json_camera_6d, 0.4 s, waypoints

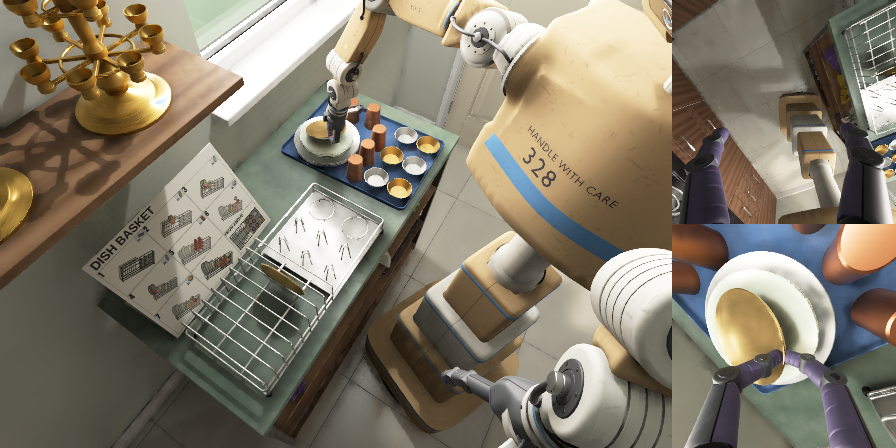R -16 -287 1257, -14 34 93, 28 91 -29, 0, tips 0 -8 143, 0 6 144. L 185 245 450, 0 53 85, -55 -71 44, 126, tips 0 75 146, 0 -74 147. Base. Camera 1848, 1 -53 -85
{"right": {"position": [-0.016, -0.287, 1.257], "rotation": [0.948, -0.222, 0.228, 0.283, 0.915, -0.288], "gripper": 0.000, "thumb": [0.000, -0.008, 0.143], "index": [0.000, 0.006, 0.144]}, "left": {"position": [0.185, 0.245, 0.450], "rotation": [-0.836, 0.464, -0.293, -0.549, -0.710, 0.440], "gripper": 0.126, "thumb": [0.000, 0.075, 0.146], "index": [0.000, -0.074, 0.147]}, "base": [0.000, 0.000, 0.000]}

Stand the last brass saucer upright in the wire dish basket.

{"right": {"position": [-0.018, -0.326, 1.219], "rotation": [0.953, -0.205, 0.223, 0.292, 0.820, -0.493], "gripper": 0.000, "thumb": [0.000, 0.014, 0.130], "index": [0.000, -0.026, 0.120]}, "left": {"position": [0.185, 0.245, 0.450], "rotation": [-0.836, 0.464, -0.294, -0.549, -0.711, 0.439], "gripper": 0.126, "thumb": [0.000, 0.075, 0.146], "index": [0.000, -0.074, 0.147]}, "base": [0.000, 0.000, 0.000]}
